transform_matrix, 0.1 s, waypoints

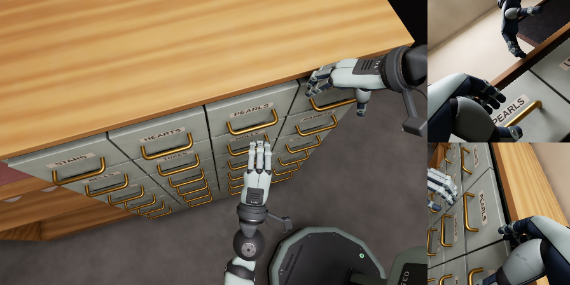R 416 -241 158, 0 0 -100, 100 0 0, 81, tips 13 -10 103, 18 89 104, 3 89 105, -11 90 102. L 498 -129 42, 38 -90 -23, -9 21 -97, 37, tips 13 -15 104, 17 -64 105, 4 -64 105, -10 -65 102. Camera 466 83 641, 21 -28 -94, -87 -49 -5
right matrix: 0.001 1.000 -0.001 0.416 1.000 -0.001 0.001 -0.241 0.001 -0.001 -1.000 0.158; gripper: 0.081; thumb: 0.013 -0.010 0.103; index: 0.018 0.089 0.104; middle: 0.003 0.089 0.105; ring: -0.011 0.090 0.102
left matrix: -0.921 -0.085 0.381 0.498 -0.390 0.208 -0.897 -0.129 -0.003 -0.974 -0.225 0.042; gripper: 0.037; thumb: 0.013 -0.015 0.104; index: 0.017 -0.064 0.105; middle: 0.004 -0.064 0.105; ring: -0.010 -0.065 0.102

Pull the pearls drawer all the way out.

right matrix: 0.001 1.000 0.000 0.416 1.000 -0.001 0.001 -0.240 0.001 0.000 -1.000 0.158
left matrix: -0.921 -0.085 0.381 0.519 -0.390 0.209 -0.897 -0.152 -0.003 -0.974 -0.225 0.042; gripper: 0.035; thumb: 0.013 -0.017 0.104; index: 0.017 -0.063 0.105; ring: -0.010 -0.063 0.102
